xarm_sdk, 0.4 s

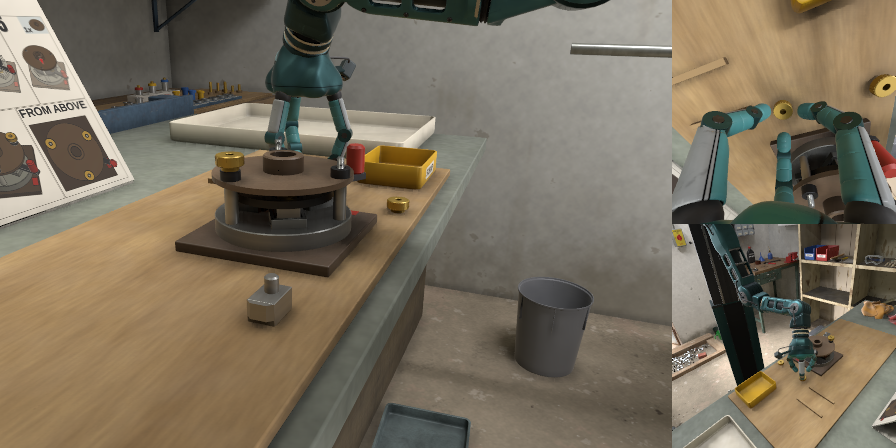R 510 127 59, 0 0 -100, -87 49 0, 38, tips 0 -27 153, 24 14 153, -24 14 153. Base. Camera 21 681 237, 58 -74 -34, -78 -62 2
arm.set_servo_cartesian([509.5, 126.6, 59.0, 179.9, 0.1, -119.4])
arm.set_gripper_position(219)
arm.move_thumb(0.0, -26.9, 152.7)
arm.move_index(23.7, 13.7, 153.1)
arm.move_middle(-23.9, 13.8, 153.0)
base.move(0.0, 0.0, 0.0)

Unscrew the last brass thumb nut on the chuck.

arm.set_servo_cartesian([502.8, 146.3, 120.4, 179.8, -0.1, -130.0])
arm.set_gripper_position(220)
arm.move_thumb(0.0, -27.0, 152.7)
arm.move_index(24.0, 13.4, 153.1)
arm.move_middle(-24.5, 14.3, 152.9)
base.move(0.1, 0.0, 0.0)
